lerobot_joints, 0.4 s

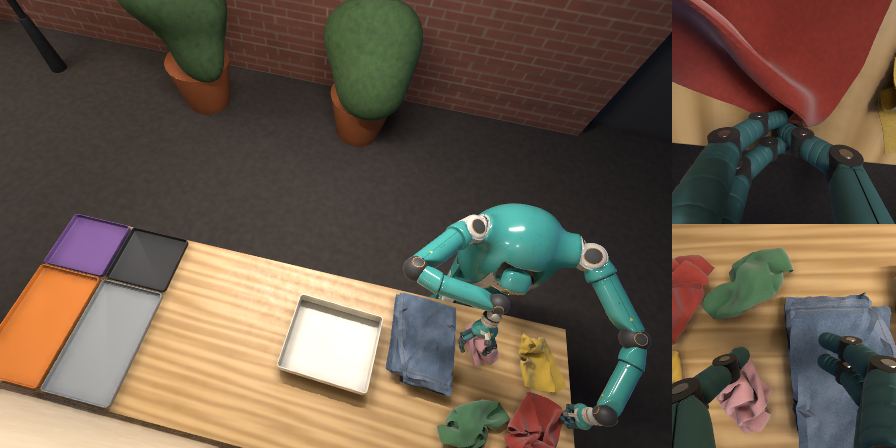R joints 90 64 -62 125 -107 90 -10, 462 -153 1071, 50 0 -87, 0 -100 0, 66, tips 0 -42 146, 12 41 147, -12 41 147. L joints 77 51 -81 58 -87 71 -154, 572 331 818, 0 0 -100, -100 -8 0, 0, tips 0 3 143, 12 -5 147, -12 5 144. Torso joints 485. Base. Camera 848 -672 2483, -48 -7 -87, -23 97 5
{"right_j1.pos": 90.2, "right_j2.pos": 64.1, "right_j3.pos": -61.8, "right_j4.pos": 125.0, "right_j5.pos": -107.3, "right_j6.pos": 90.1, "right_j7.pos": -9.7, "right_grip.pos": 52, "right_thumb_x.pos": 0.0, "right_thumb_y.pos": -42.1, "right_thumb_z.pos": 145.6, "right_index_x.pos": 11.5, "right_index_y.pos": 40.7, "right_index_z.pos": 146.7, "right_middle_x.pos": -11.5, "right_middle_y.pos": 40.7, "right_middle_z.pos": 146.7, "left_j1.pos": 76.6, "left_j2.pos": 51.4, "left_j3.pos": -81.5, "left_j4.pos": 57.6, "left_j5.pos": -86.5, "left_j6.pos": 71.4, "left_j7.pos": -154.3, "left_grip.pos": 0, "left_thumb_x.pos": 0.0, "left_thumb_y.pos": 2.6, "left_thumb_z.pos": 143.3, "left_index_x.pos": 11.5, "left_index_y.pos": -4.7, "left_index_z.pos": 146.8, "left_middle_x.pos": -11.5, "left_middle_y.pos": 5.2, "left_middle_z.pos": 143.9, "t1.pos": 484.8, "forward.pos": 0.0, "left.pos": 0.0, "turn_left.pos": 0.0}

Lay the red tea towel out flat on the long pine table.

{"right_j1.pos": 90.2, "right_j2.pos": 64.2, "right_j3.pos": -61.8, "right_j4.pos": 125.1, "right_j5.pos": -107.2, "right_j6.pos": 90.1, "right_j7.pos": -9.7, "right_grip.pos": 53, "right_thumb_x.pos": 0.0, "right_thumb_y.pos": -42.3, "right_thumb_z.pos": 145.6, "right_index_x.pos": 11.5, "right_index_y.pos": 40.5, "right_index_z.pos": 146.4, "right_middle_x.pos": -11.5, "right_middle_y.pos": 40.5, "right_middle_z.pos": 146.4, "left_j1.pos": 78.0, "left_j2.pos": 53.0, "left_j3.pos": -81.2, "left_j4.pos": 59.9, "left_j5.pos": -86.3, "left_j6.pos": 73.0, "left_j7.pos": -153.2, "left_grip.pos": 0, "left_thumb_x.pos": 0.0, "left_thumb_y.pos": -17.9, "left_thumb_z.pos": 130.4, "left_index_x.pos": 11.5, "left_index_y.pos": 16.8, "left_index_z.pos": 135.1, "left_middle_x.pos": -11.5, "left_middle_y.pos": 19.0, "left_middle_z.pos": 135.8, "t1.pos": 484.8, "forward.pos": 0.0, "left.pos": -0.1, "turn_left.pos": 0.0}
